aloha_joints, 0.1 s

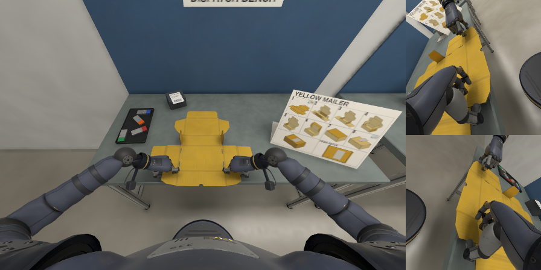R joints 9 46 -33 114 69 -62 -45, 376 -151 20, 2 5 -100, 20 98 5, 32, tips 16 14 109, 16 77 108, 6 44 74, -10 40 66, -21 39 60. L joints 13 53 -39 115 74 -56 -44, 376 167 23, 2 -4 -100, -20 98 -4, 30, tips 16 -15 107, 16 -77 107, 6 -44 74, -10 -40 66, -21 -39 59. Torso joints 791. Base. Head 0 52. Camera 123 0 646, 62 0 -78, 0 -100 0
[0.225, 0.919, -0.686, 2.001, 1.288, -0.985, -0.768, 0.32, 0.016, -0.015, 0.107, 0.016, -0.077, 0.107, 0.006, -0.044, 0.074, -0.010, -0.040, 0.066, -0.021, -0.039, 0.059, 0.151, 0.800, -0.576, 1.997, 1.207, -1.086, -0.781, 0.33, 0.016, 0.014, 0.109, 0.016, 0.077, 0.108, 0.006, 0.044, 0.074, -0.010, 0.040, 0.066, -0.021, 0.039, 0.060, 0.791, 0.000, 0.000, 0.000, -0.001, 0.899]

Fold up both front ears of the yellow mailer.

[0.223, 0.893, -0.697, 1.998, 1.279, -0.970, -0.752, 0.15, 0.017, -0.024, 0.100, 0.016, -0.077, 0.107, 0.006, -0.044, 0.075, -0.010, -0.040, 0.066, -0.021, -0.039, 0.059, 0.152, 0.775, -0.589, 1.997, 1.196, -1.073, -0.763, 0.16, 0.018, 0.025, 0.099, 0.016, 0.078, 0.108, 0.006, 0.043, 0.074, -0.010, 0.040, 0.067, -0.021, 0.039, 0.060, 0.790, 0.000, 0.000, 0.000, -0.001, 0.899]
